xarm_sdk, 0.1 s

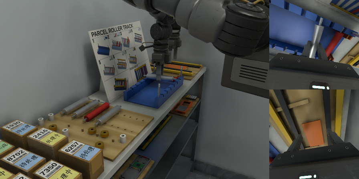R 662 -292 880, -1 0 -100, 29 -96 0, 84. L 493 28 887, -1 0 -100, 40 -92 -1, 24. Camera -162 825 1247, 66 -64 -38, -70 -72 0
right.set_servo_cartesian([662.3, -292.2, 880.3, -179.9, 0.3, 16.9])
right.set_gripper_position(650)
left.set_servo_cartesian([493.2, 28.0, 887.3, -179.7, 0.4, 23.4])
left.set_gripper_position(186)

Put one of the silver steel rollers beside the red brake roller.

right.set_servo_cartesian([662.0, -292.2, 880.4, -179.9, 0.3, 16.9])
left.set_servo_cartesian([500.7, 5.3, 884.1, -180.1, 0.2, 16.9])
left.set_gripper_position(108)
